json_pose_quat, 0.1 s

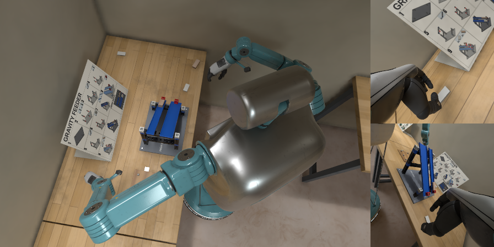R 411 -139 210, 0 0 -100, 25 97 0, 21, tips 15 22 125, 15 73 125, 6 43 74. L 272 585 63, 0 -1 -100, -83 -55 0, 5, tips 18 -32 107, 18 -62 108, 6 -44 74. Base. Camera -54 364 1282, 29 -22 -93, -50 -86 5
{"right": {"position": [0.411, -0.139, 0.210], "rotation": [0.000, -0.127, -0.992, 0.001], "gripper": 0.021, "thumb": [0.015, 0.022, 0.125], "index": [0.015, 0.073, 0.125], "middle": [0.006, 0.043, 0.074]}, "left": {"position": [0.272, 0.585, 0.063], "rotation": [0.002, 0.881, -0.474, 0.001], "gripper": 0.005, "thumb": [0.018, -0.032, 0.107], "index": [0.018, -0.062, 0.108], "middle": [0.006, -0.044, 0.074]}, "base": [0.000, 0.000, 0.000]}

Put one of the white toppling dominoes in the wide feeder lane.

{"right": {"gripper": 0.022, "thumb": [0.016, 0.022, 0.125]}, "left": {"position": [0.274, 0.591, 0.041], "rotation": [0.000, 0.906, -0.424, 0.002], "gripper": 0.013, "thumb": [0.017, -0.026, 0.107], "index": [0.017, -0.068, 0.108]}}
